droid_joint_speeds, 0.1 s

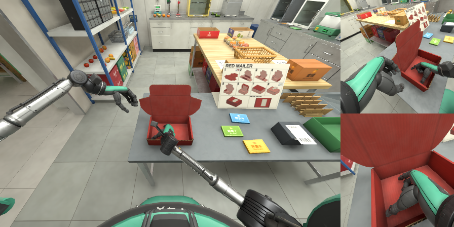R joints 15 10 -51 93 -22 -59 112, 476 61 18, 34 57 -75, 81 -58 -8, 69, tips 15 -12 123, 15 101 125, 6 43 74, -10 40 66, -21 39 59. L joints 48 57 -44 95 97 -63 -2, 497 186 204, -27 -38 -89, -83 55 2, 36, tips 15 -21 124, 21 -73 125, 4 -73 125, -12 -73 121, -28 -75 110. Torso joints 312. Base. Head 0 44. Camera 105 -1 587, 67 0 -74, -1 -100 0

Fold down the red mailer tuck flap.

[0.00, 0.00, 0.00, 0.00, 0.00, 0.00, 0.00, 0.44, 0.000, 0.000, 0.000, 0.000, 0.000, 0.000, 0.000, 0.000, 0.000, 0.000, 0.000, 0.000, 0.000, 0.000, 0.000, 0.09, -0.09, 0.05, -0.02, -0.05, 0.13, 0.68, 0.62, 0.000, 0.000, 0.000, 0.000, 0.000, 0.000, 0.000, 0.000, 0.000, 0.000, 0.000, 0.000, 0.000, 0.000, 0.000, 0.000, 0.000, 0.000, 0.00, 0.00, 0.00]
